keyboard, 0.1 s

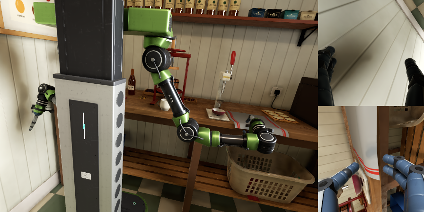R 552 343 875, 17 38 91, -7 92 -38, 44, tips 0 -31 145, 12 30 146, -12 30 147. L -803 484 1018, -58 79 21, 33 46 -82, 126, tips 0 75 145, 12 -74 147, -12 -74 147. Camera 1263, 3 29 96, 100 -10 0

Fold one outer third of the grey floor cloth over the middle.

R> f1
